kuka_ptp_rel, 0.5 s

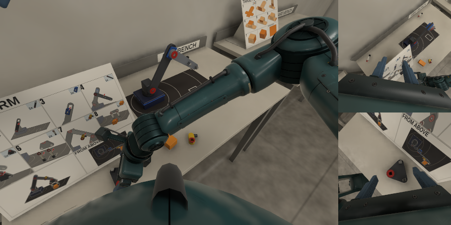R joints 96 2 -116 111 73 -37 -155, 286 138 72, -2 47 -88, 100 4 -1, 96. L joints 148 66 -103 114 -76 92 -150, 410 290 462, 57 -5 -82, -27 -95 -13, 43. Torso joints 412. Base. Head 0 48. Camera 108 0 518, 67 0 -74, 0 -100 0

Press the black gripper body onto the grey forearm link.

R: PTP_REL {A1 -2.31, A2 -1.32, A3 -1.42, A4 -2.12, A5 -2.15, A6 0.83, A7 0.22}
L: PTP_REL {A1 -0.01, A2 0.06, A3 -0.01, A4 -0.02, A5 -0.01, A6 0.00, A7 -0.07}
